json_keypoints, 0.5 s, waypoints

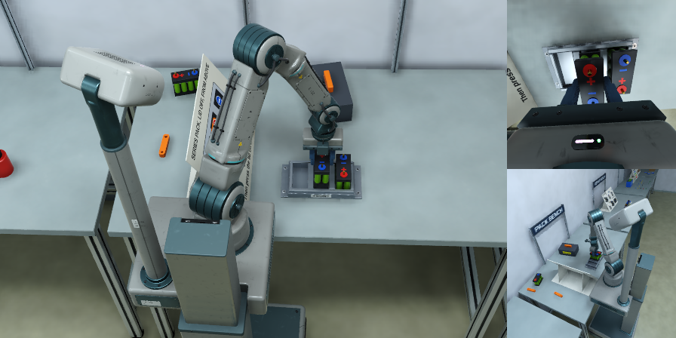R 357 -253 106, 0 0 -100, 3 -100 0, 44. Base. Camera -894 -258 1660, 61 10 -79, 10 -99 -5
{"arm": {"points": [357.6, -252.8, 226.0, 356.3, -221.1, 105.9, 358.3, -284.8, 106.0]}, "base": [0.0, 0.0, 0.000]}

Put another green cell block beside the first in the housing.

{"arm": {"points": [360.5, -253.3, 218.1, 359.3, -228.6, 98.0, 360.9, -278.3, 98.1]}}
